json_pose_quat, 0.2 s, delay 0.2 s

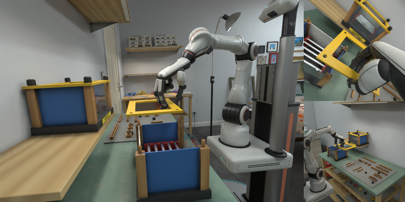R 473 180 215, 1 -2 -100, 100 2 1, 25, tips 21 44 176, 33 91 178, 9 90 178, -14 61 79, -31 60 72. Base. Camera 599 813 342, -7 -98 -18, -100 8 -5
{"arm": {"position": [0.473, 0.180, 0.215], "rotation": [0.012, 0.699, 0.715, -0.004], "gripper": 0.025, "thumb": [0.021, 0.044, 0.176], "index": [0.033, 0.091, 0.178], "middle": [0.009, 0.090, 0.178], "ring": [-0.014, 0.061, 0.079], "little": [-0.031, 0.060, 0.072]}, "base": [0.000, 0.000, 0.000]}

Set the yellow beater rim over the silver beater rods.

{"arm": {"position": [0.465, 0.236, 0.215], "rotation": [0.011, 0.698, 0.716, 0.000], "gripper": 0.010, "thumb": [0.024, 0.066, 0.170], "index": [0.031, 0.078, 0.175], "middle": [0.008, 0.076, 0.171], "ring": [-0.015, 0.060, 0.079]}}
